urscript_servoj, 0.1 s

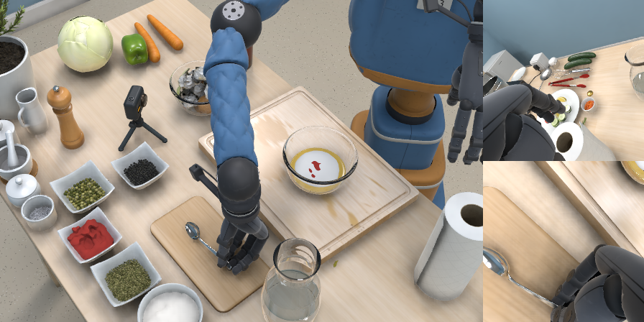R joints 72 39 -85 52 -94 70 54, 600 -416 30, 50 -35 -80, -56 58 -60, 0, tips 17 39 123, 24 51 125, 6 52 125, -13 47 121. L joints 78 -4 -56 93 33 -116 66, 494 -62 333, 0 0 -100, -100 0 0, 96, tips 17 13 122, 29 -106 123, 6 -107 125, -18 -107 121. Torso joints 480. Camera 1152 -333 1021, -62 -6 -78, -11 99 1
servoj([1.2503, 0.6832, -1.4800, 0.9053, -1.6488, 1.2222, 0.9412]) # right
rq_move(255) # right
set_thumb([0.017, 0.039, 0.123]) # right
set_index([0.024, 0.051, 0.125]) # right
set_middle([0.006, 0.052, 0.125]) # right
set_ring([-0.013, 0.047, 0.121]) # right
servoj([1.3611, -0.0700, -0.9728, 1.6147, 0.5763, -2.0208, 1.1456]) # left
rq_move(0) # left
set_thumb([0.017, 0.013, 0.122]) # left
set_index([0.029, -0.106, 0.123]) # left
set_middle([0.006, -0.107, 0.125]) # left
set_ring([-0.018, -0.107, 0.121]) # left
set_torso([0.480])

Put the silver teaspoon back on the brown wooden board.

servoj([1.2513, 0.6876, -1.4799, 0.9127, -1.6491, 1.2231, 0.9440]) # right
set_thumb([0.017, 0.038, 0.123]) # right
set_index([0.024, 0.052, 0.125]) # right
set_middle([0.006, 0.053, 0.125]) # right
set_ring([-0.013, 0.048, 0.121]) # right
